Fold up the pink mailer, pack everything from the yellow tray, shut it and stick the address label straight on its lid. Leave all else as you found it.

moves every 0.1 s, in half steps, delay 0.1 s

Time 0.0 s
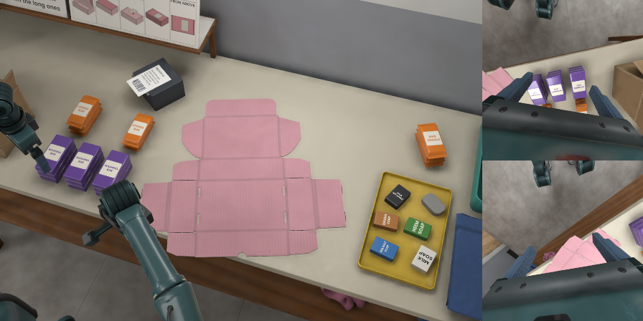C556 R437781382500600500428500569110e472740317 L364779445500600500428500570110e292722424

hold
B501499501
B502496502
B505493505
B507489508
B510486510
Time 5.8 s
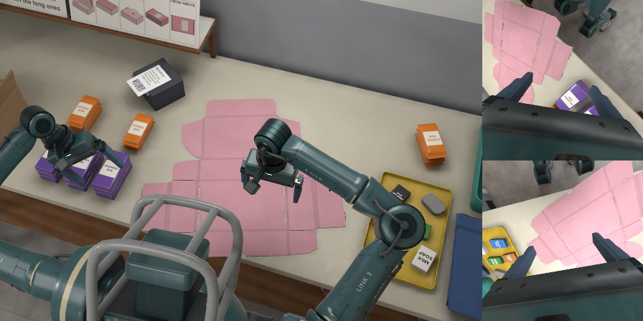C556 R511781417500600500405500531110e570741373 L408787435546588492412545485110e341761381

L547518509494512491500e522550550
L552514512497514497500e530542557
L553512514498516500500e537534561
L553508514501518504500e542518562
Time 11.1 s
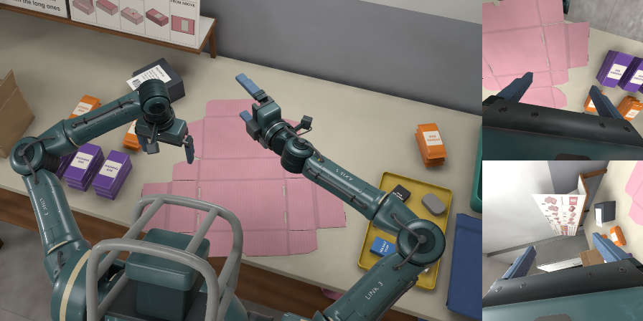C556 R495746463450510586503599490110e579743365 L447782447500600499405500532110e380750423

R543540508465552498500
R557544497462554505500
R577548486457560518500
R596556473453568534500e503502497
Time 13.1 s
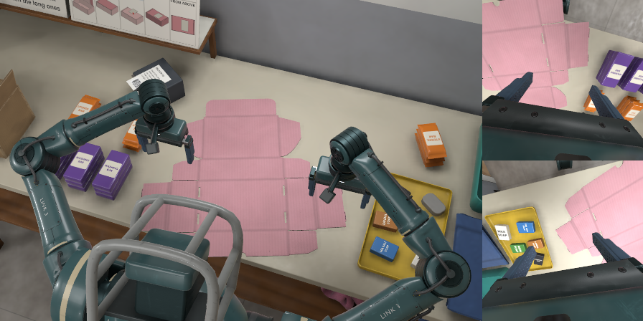C556 R549783413501600501405500530110e589750353 L447782447500600499405500532110e380750423

R501500496498502500500
R500500500
R500500502500500500500
hold
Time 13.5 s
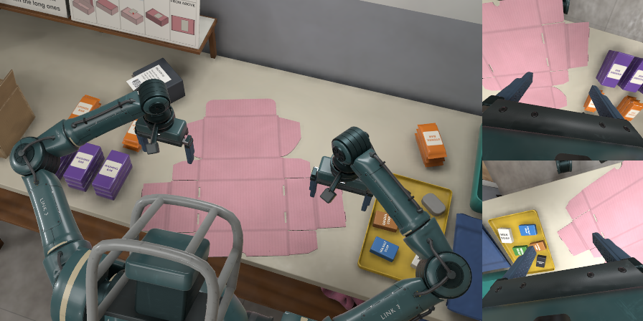C556 R549783412500600500405500532110e589750353 L447782447500600499405500532110e380750423

hold
E499501
E487511
E467528
E453540
E458536
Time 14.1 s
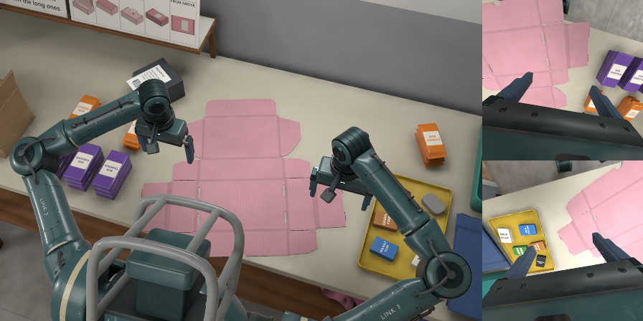C556 R550783412500600500405500532110e589750353 L447782447500600499405500532110e380750423

hold
hold
hold
hold
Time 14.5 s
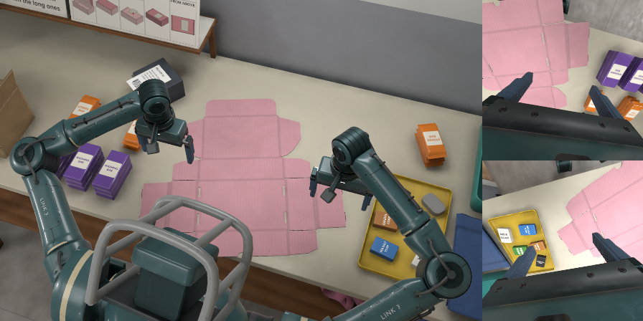C556 R550783412500600500405500532110e589750353 L447782447500600499405500532110e380750423

hold
hold
R499502503500500500489 L500502500500498500489
R491512515503496501500 L503514501502496499500
R485526531503492503476 L503528501503492497477
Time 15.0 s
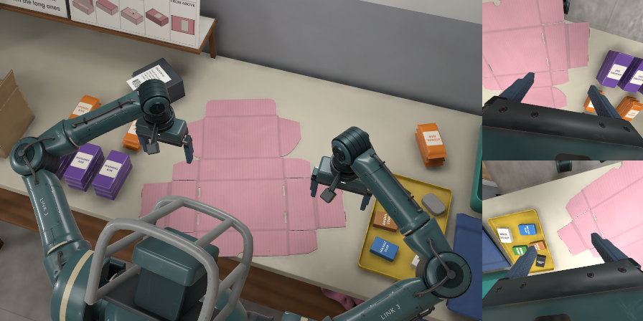C556 R549783413500600500405500531101e589750353 L448783447500600499405500531100e380750423

R479542545504490505500 L503542503504490494500
R475552551506488504474 L505550502506486493474
R473556552509486505500 L505554502506484493500
R473556552507486506473 L506552499506486493473
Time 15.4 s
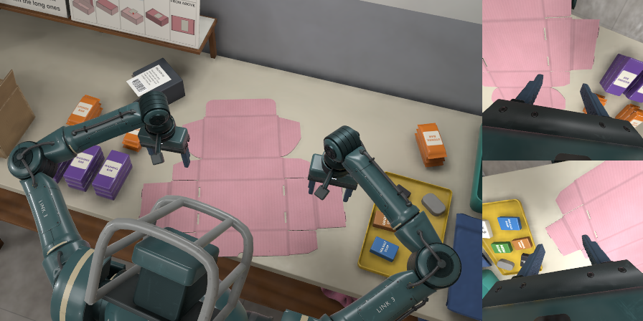C556 R545792422497600504403496523068e587754358 L449792447504600503403503523068e378754422

R475554551507486506500 L507552501506486493500
R477554552509486505473 L508554503506484493473
R478554554509486505500 L506556504506484493500
R475556555507486506473 L504556505505486491473e486520493
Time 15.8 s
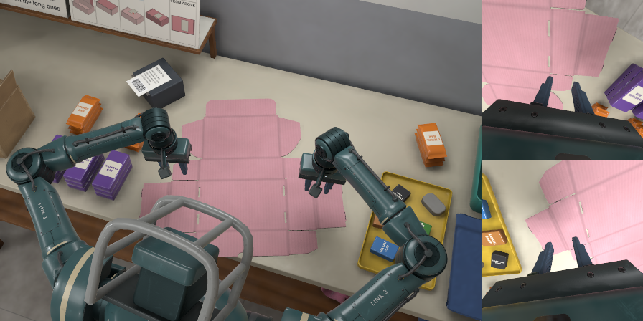C556 R540804433492599509401491513033e583760365 L450803447508599508401507512033e375760422

R473556556507486506500 L505554506505486491500e489518494
R474554554509486505480 L507550506506486493480e492520497
R477546546508488503500 L508546503504488494500e495520498
R481536535506492504500 L506536499502490495500e499510498
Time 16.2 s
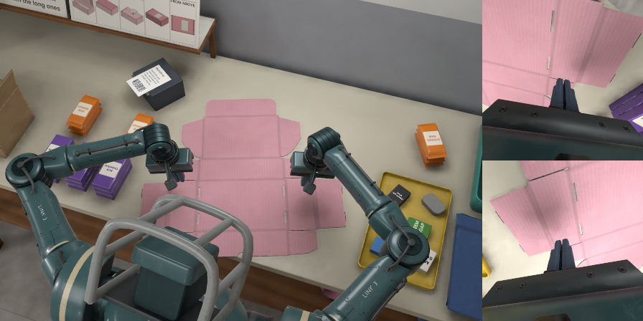C556 R534816445488598512401487502000e578766372 L451815449512599512401512503000e373764421

R489520520503496503500 L502522499e497508499
L500506500502498499500
hold
hold
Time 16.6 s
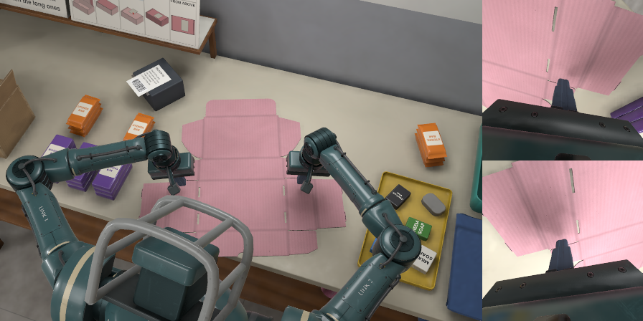C556 R532819448486598514401486499000e575769375 L452818448514598514401514499000e372766420

R500500500
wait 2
R497526503 L501526502
R496550506 L500550504
R497550503 L499554503498502501500
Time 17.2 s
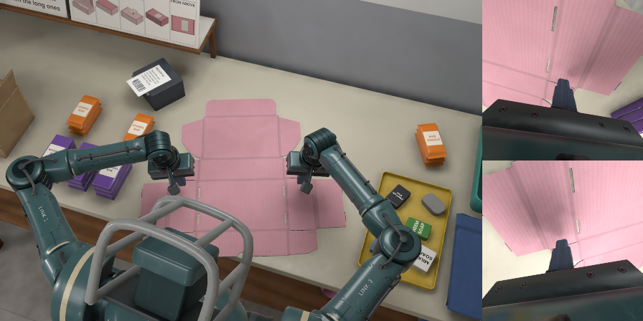C556 R532821449486598514401486499000e575770375 L452820449514598514401514499000e372767420

R500532500e497508503 L500538500
L499518498500500500500
R501508497 L500512500
R503506483498504501500 L503512497498504501500
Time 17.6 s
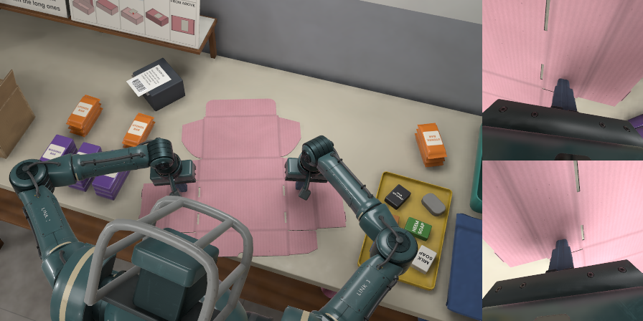C556 R531828449486598514401486499000e574772375 L452827449514598514401514500000e372770420

R506506464497510499500 L506512493498510501500
R506506447497516499500 L510512489498514501500
R508506435498518501500 L513512485500518500500
R508506430498520501500 L516512482500520500500
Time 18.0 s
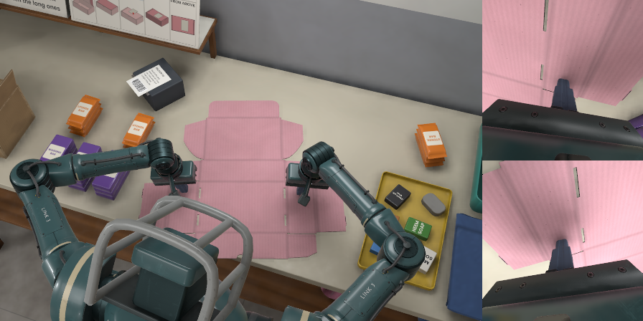C556 R532827443487598516401486505000e578772371 L453827448514598513401513506000e373770421

R505506429498520501500 L515512480498520501500
R505506429496520500500 L517514479497520499500
R505506429496520500500e530494455 L520514480497522499500
R503502430498520501500 L521514479498522501500
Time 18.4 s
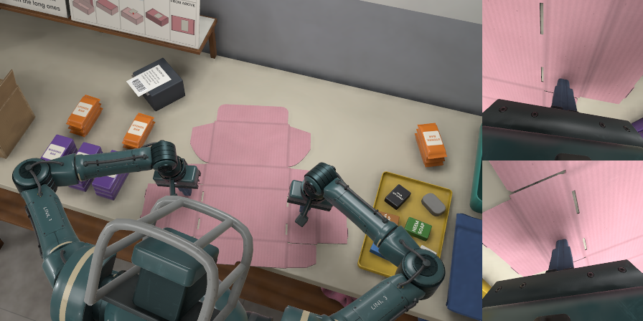C556 R533827429489598517403486519000e586772361 L455827446516598511403513519000e374770421

R502502433498518501500 L521514479498520501500
R503502444498516501500 L520514480497516499500
R503502459498514501500 L517514484497514499500
R503502477
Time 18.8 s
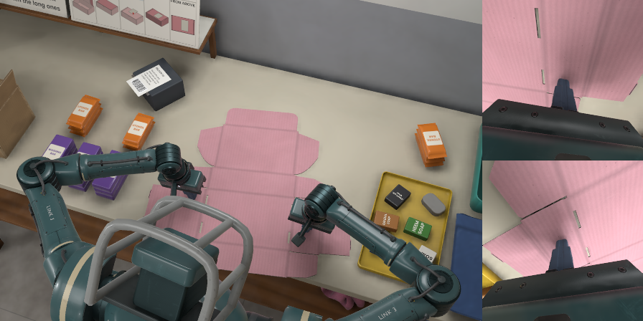C556 R534827416492598519406486532000e591771352 L459827443517598509406513533000e376770423

R501500493 L506510493
R499488498 L502498495
R501474502 L501482497e503488501
R517468512495498498500 L491470515497500503500e501478502
